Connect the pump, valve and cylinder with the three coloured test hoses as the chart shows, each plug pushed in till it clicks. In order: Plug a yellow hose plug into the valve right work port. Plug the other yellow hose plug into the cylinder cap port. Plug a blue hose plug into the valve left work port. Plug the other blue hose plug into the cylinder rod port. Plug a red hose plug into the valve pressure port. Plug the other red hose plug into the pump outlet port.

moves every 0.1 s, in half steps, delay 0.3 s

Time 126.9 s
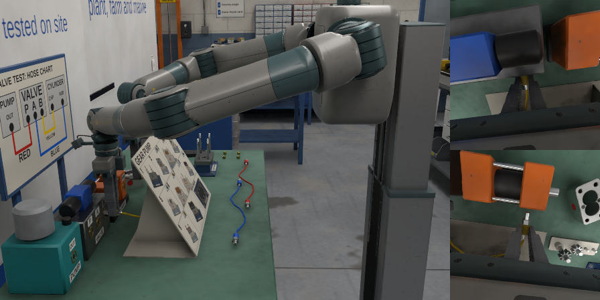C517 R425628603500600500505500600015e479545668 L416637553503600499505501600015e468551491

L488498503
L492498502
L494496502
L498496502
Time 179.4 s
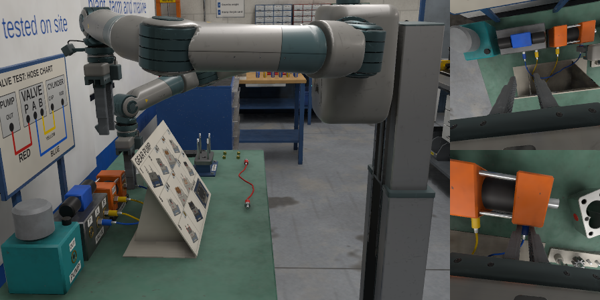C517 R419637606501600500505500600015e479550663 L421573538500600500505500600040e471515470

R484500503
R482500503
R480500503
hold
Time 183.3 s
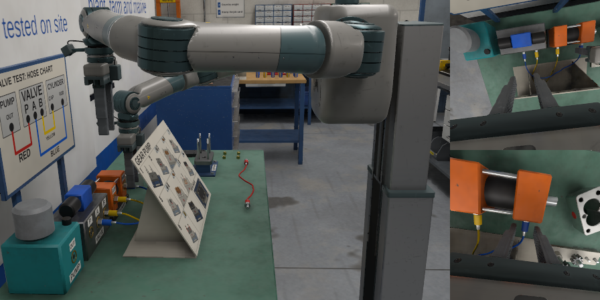C517 R420635606500600500505500600040e479549666 L420574538500600500505500600040e471515470

R508412500
R508414502
R508412504
R510412505
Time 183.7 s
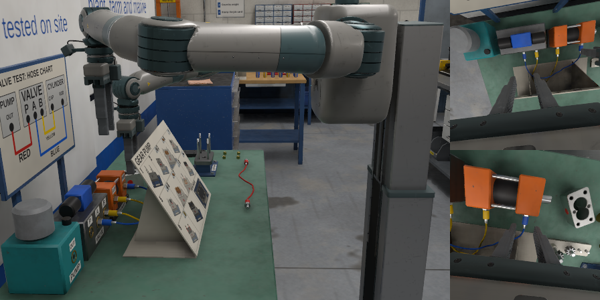C517 R421622606500600499505501600040e479543668 L420574538500600500505500600040e471515470

R508410504
R510412507
R510412507
R510412509
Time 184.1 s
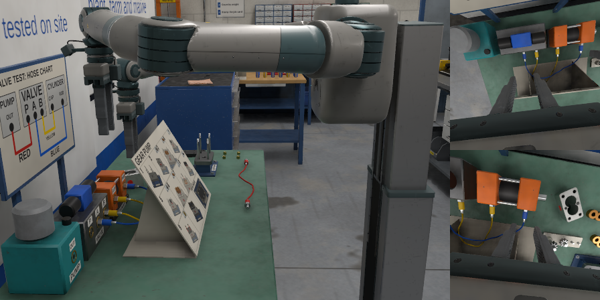C517 R421609606500600499505501600040e478536671 L420574538500600500505500600040e471515470

R510412509
R510412509
R510414509
R508418508
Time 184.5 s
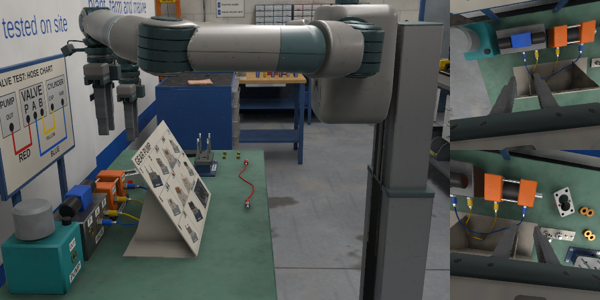C517 R422595607500600499505501600040e478529673 L420574538500600500505500600040e471515470

R510428507
R508444506
R508460504
R504476504
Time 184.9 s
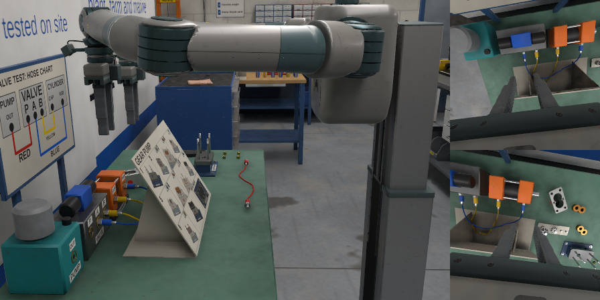C517 R423582608500600499505501600040e479522674 L420574538500600500505500600040e471515470

hold
hold
hold
hold
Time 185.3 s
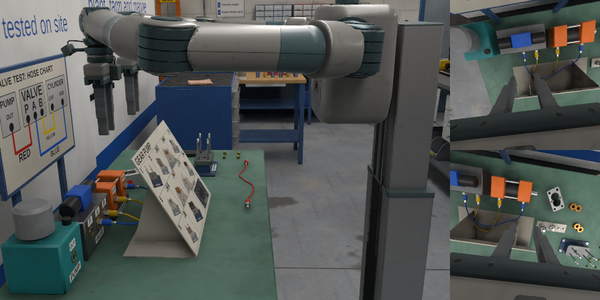C517 R424576609500600499505501600040e479518675 L420574538500600500505500600040e471515470

hold
R512494505502504500500 L512494503
R519488511502506500500 L520490505500496500500
R533480524500510500500 L534484510500492500500
R544474534500512500500 L543478514500488500500
R556470543500516500500 L555474519500484500500
R565468550500518500500 L563472523500482500500
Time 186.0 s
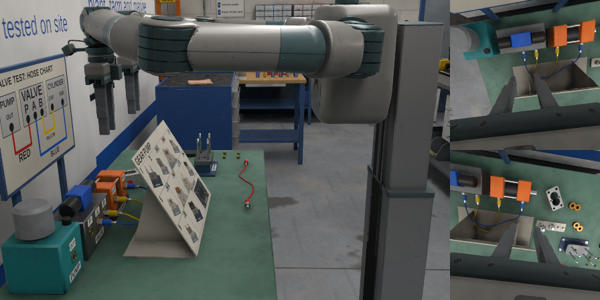C517 R425575610500600500506500600040e479518675 L421573538500600500505500600040e471515470

R569468554500522500500 L567474526500480500500
R571470556500522498500 L569476528500478500500
R571472556500524498500 L569480528500478498500
R571478556500524498500 L569482528500476498500e500486506
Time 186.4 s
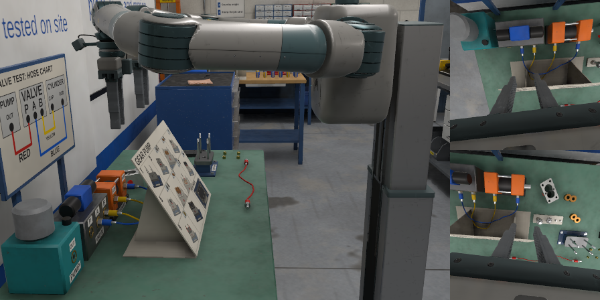C517 R431572615500600500512500599040e484516683 L427570541500600500498500600040e472513468

R569482558500524498500e549490561 L568488530500476498500
R569488558500524498500 L566490530500476498500
R571492560500526498500 L566494532500476500500
R571496560500526500500 L568498534500474500500
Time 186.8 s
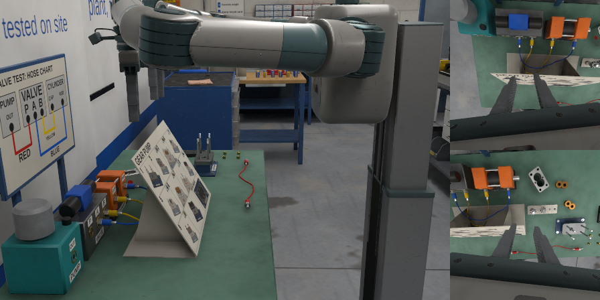C517 R441568623500600500524500597040e491514694 L437567545500600500487500599040e472512468

R571502562500528500500 L568504538502472500500
R569506562500528500500 L566508540502472498500
R569510564500528498500 L566510540502472498500
R570512566500528498500 L568514542500472498500
